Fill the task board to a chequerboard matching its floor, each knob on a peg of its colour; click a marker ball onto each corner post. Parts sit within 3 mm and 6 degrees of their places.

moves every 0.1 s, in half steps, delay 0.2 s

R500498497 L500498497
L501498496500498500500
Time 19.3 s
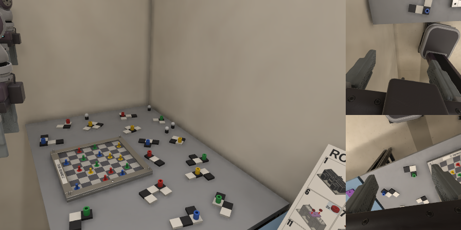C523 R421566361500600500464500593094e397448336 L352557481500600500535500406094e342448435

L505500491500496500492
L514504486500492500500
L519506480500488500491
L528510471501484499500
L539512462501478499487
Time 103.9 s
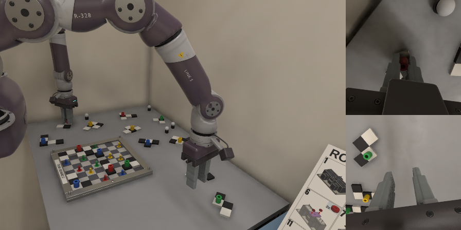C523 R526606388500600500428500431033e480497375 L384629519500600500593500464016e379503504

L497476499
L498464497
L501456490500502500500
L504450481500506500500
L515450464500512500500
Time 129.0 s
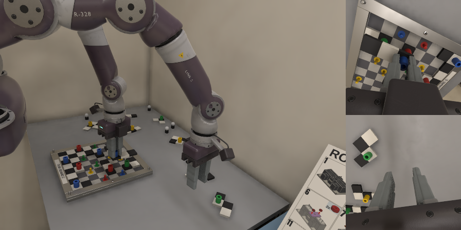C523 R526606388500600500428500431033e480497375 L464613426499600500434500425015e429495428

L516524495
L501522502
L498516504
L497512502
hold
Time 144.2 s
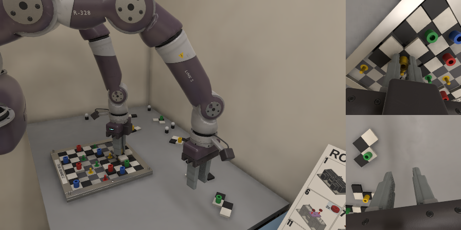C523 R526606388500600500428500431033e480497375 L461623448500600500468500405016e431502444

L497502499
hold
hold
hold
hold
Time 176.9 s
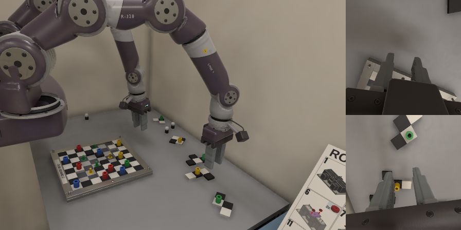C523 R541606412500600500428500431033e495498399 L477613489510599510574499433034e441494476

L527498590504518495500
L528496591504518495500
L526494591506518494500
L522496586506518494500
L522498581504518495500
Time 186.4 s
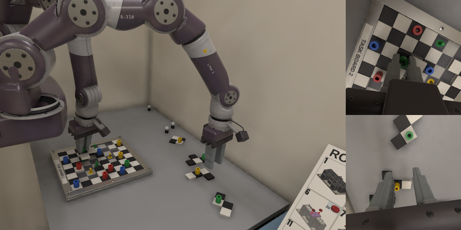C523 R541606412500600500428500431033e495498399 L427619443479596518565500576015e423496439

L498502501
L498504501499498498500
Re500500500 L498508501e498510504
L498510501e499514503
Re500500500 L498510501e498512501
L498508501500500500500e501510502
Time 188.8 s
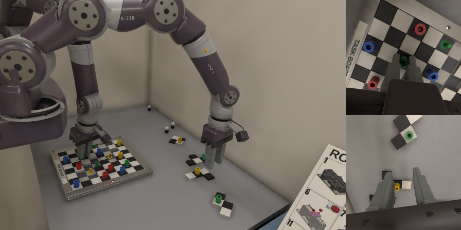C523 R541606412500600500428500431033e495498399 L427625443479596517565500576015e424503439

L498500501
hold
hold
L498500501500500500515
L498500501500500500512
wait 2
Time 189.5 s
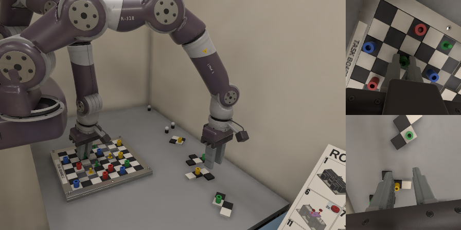C523 R541606412500600500428500431033e495498399 L428626443479596518565500576027e424503439

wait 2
L497494499
L497488499
L496476501
L497466502
L497476502
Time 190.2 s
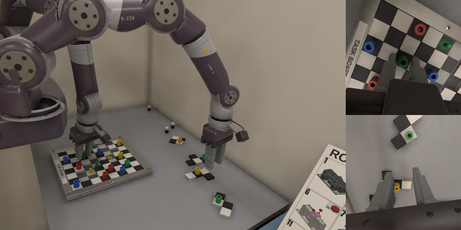C523 R541606412500600500428500431033e495498399 L427624443479596518565500576027e423500439

hold
hold
L500496500500500500507
L501474509500504500500
L503452519500510500500
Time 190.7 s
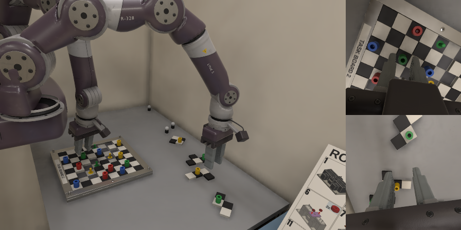C523 R541606412500600500428500431033e495498399 L427620443479596518565500576027e422498440

L506450534499520498500
L507458548499530498500
L512468554499534498500
L514478555499534498500
L514486555500536500500
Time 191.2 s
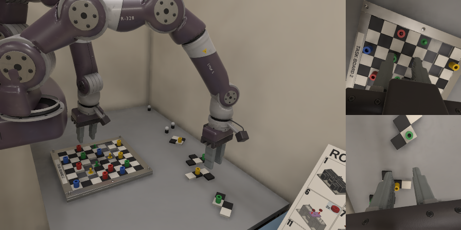C523 R541606412500600500428500431033e495498399 L430609452484597519577500563034e417487447

L514492555500538500500
L514496555499536498500
L514500558499536498500
L512500559499536498500
L513500561499536498500
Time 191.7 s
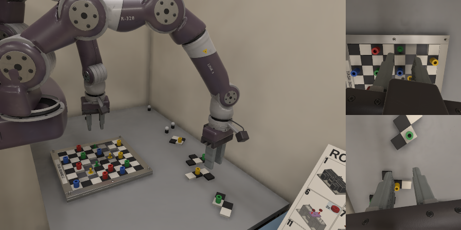C523 R541606412500600500428500431033e495498399 L434607466490597521593501537034e417485455

L516498561501536497500
L518498557502536499500
L519498555500538500500
L519496555497538499500
L516496554499536498500
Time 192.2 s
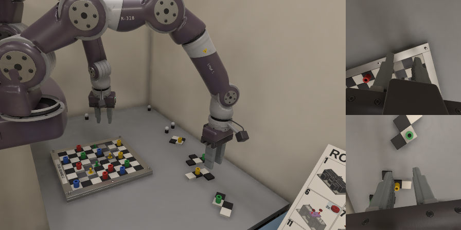C523 R541606412500600500428500431033e495498399 L439607483500598521600500500034e417485467

L512498554500536500500
L513498556500536500500
L514500555498536501500
L514500555498536501500
L514500555500536500500
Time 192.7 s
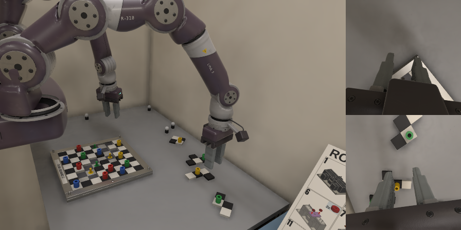C523 R541606412500600500428500431033e495498399 L444606497506598518595500469034e419485477

L513498553500534500500e509502547
L512496552498534501500
Re503504501 L512498547498532501500e516500550
L511500543500526500500
L510496541500524500500
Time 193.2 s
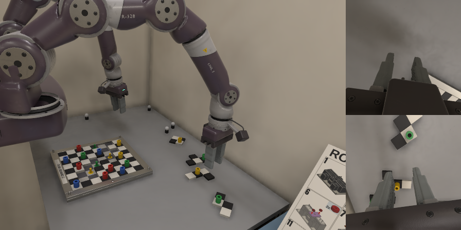C523 R541606412500600500428500431033e495497399 L448607513510599512577500437034e424484494

L507498533500522500500
L507500529500520500500
L507498529498520501500
L507496533497522499500
L509496532497522499500
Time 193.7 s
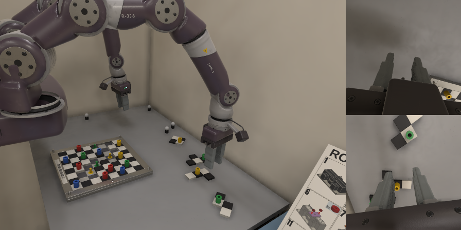C523 R541606412500600500428500431033e495497399 L451607522511599511564501423034e427484501

L506498527500520500500
L504500524500518500500
L504500521500514500500
L502498518500512500500
L502498513500510500500
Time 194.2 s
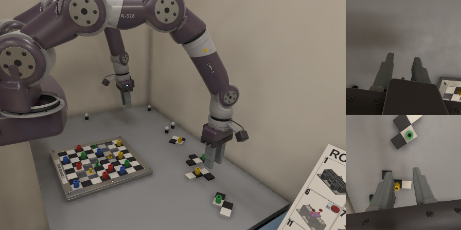C523 R541606412500600500428500431033e495497399 L453607531512599506547500412034e424487507

L502498511500506500500
L499498506500504500500
L498498504
hold
hold
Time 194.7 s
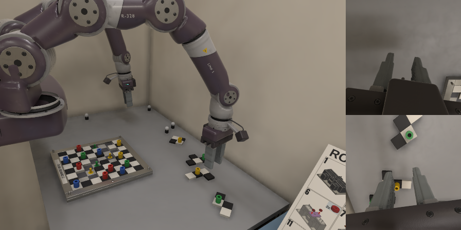C523 R541606412500600500428500431033e495497399 L454607534513599505540499409034e424488508

hold
hold
hold
L498498497
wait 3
R499500496
R502500489500498500500
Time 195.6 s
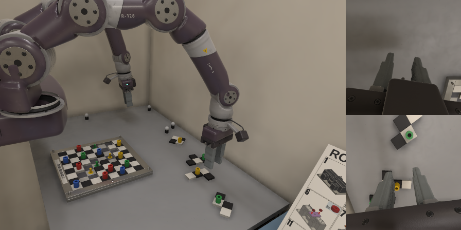C523 R541606412500600500428500431033e495497399 L454607534513599505540500409034e424488508

R506502480500496500500
R509506470500496500500
R514512462500494500500
R516520459500492500500
R512532464499494498500
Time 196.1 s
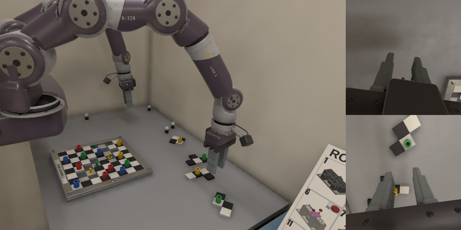C523 R543608406499600500431500428033e497500395 L454607534513599505540499409034e424488508

R506544472499496498500
R502548482502496499500
R501544487
R501538490499498498500
R499534496
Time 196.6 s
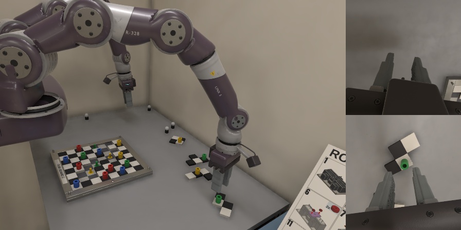C523 R546620399499600501434500425033e501510391 L454607534513599505540500409034e424488508

R497528499
R497524499
R499518498
R499514498
R497510499
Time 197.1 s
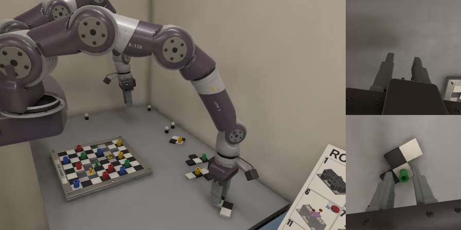C523 R546628398500600500434500425033e502517391 L454607534513599505540500409034e424488508

hold
R498500501
hold
R497498499500500500466
hold
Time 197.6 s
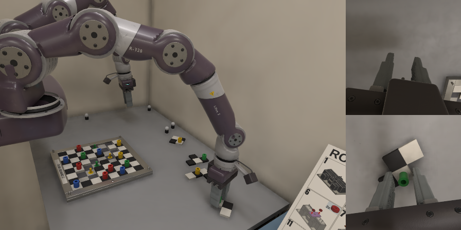C523 R546630398500600500434500425033e502518391 L454607534513599505540500409034e424488508

hold
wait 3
R500492500
R500484500
R500472500
R497462499500502500500
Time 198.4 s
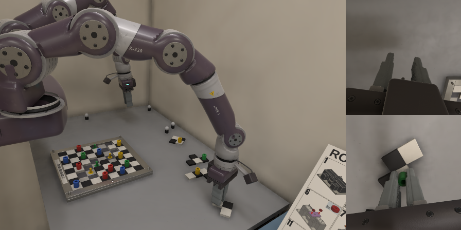C523 R546629398500600500434500425015e502517391 L454607534513599505540500409034e424488508

R491454501500508500500
R483452504500516500500
R477458508500524500500
R469468511501530502500
R464476511499534503500
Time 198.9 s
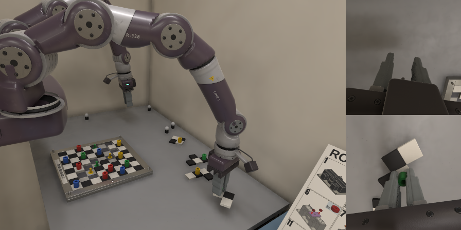C523 R545619399501600500430501429015e500508391 L454607534513599505540500409034e424488508

R465478509498536501500
R463482510500534500500
R464488511501534502500
R464492511501536502500
R464494511500536500500
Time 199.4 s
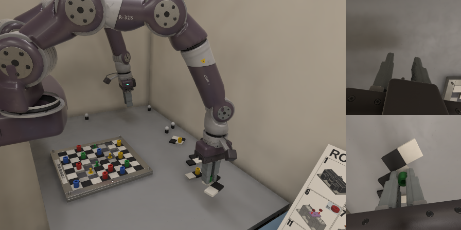C523 R535612402501600500409501458015e495497394 L454607534513599505540500409034e424488508

R462498511500534500500
R462498511500534500500
R464498511501534502500
R465498513501536502500
R465498513500536500500
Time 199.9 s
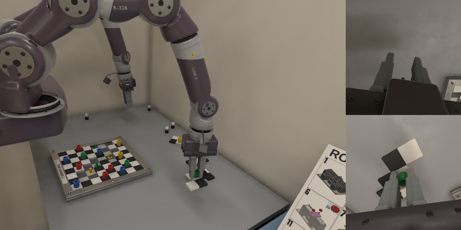C523 R525612405500600500400500491015e491493397 L454607534513599505540500409034e424488508

R464500514500534500500
R463500512501534502500
R463500512501534502500
R465498513500534500500
R463498510500536500500
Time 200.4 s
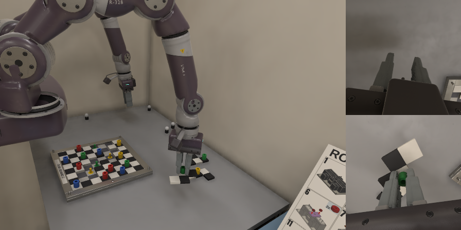C523 R515612409500600500403500526015e488491400 L454607534513599505540500409034e424488508

R463498510500534500500
R463496510501534502500
R463496510501534502500
R463498510500536500500
R466498510500536500500
